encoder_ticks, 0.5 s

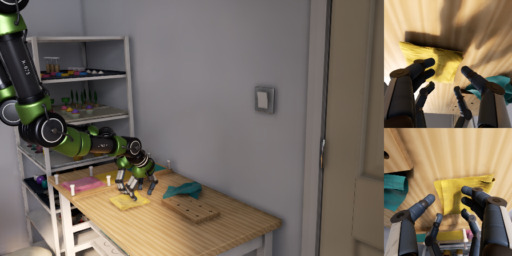R joints -16 7 68 -2 -32 -154, 545 -58 819, 2 26 -97, -100 6 0, 50, tips 0 -34 145, 12 33 146, -12 33 146. L joints -21 9 65 -8 -32 -146, 545 17 818, 1 -26 -97, 100 4 0, 50, tips 0 34 146, 12 -33 147, -12 -33 146. Torso joints 788. Base. Camera -134 -1303 1383, 59 78 -21, 80 -60 -3
1869,2127,2820,2022,1682,296,50,0,-34,145,12,33,146,-12,33,146,1810,2155,2783,1955,1685,387,50,0,34,146,12,-33,147,-12,-33,146,788,0,0,2048

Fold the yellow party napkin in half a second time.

1872,2139,2804,2024,1686,291,50,0,-34,146,12,33,147,-12,34,146,1814,2167,2769,1959,1686,381,50,0,34,146,12,-33,147,-12,-33,146,788,0,0,2048
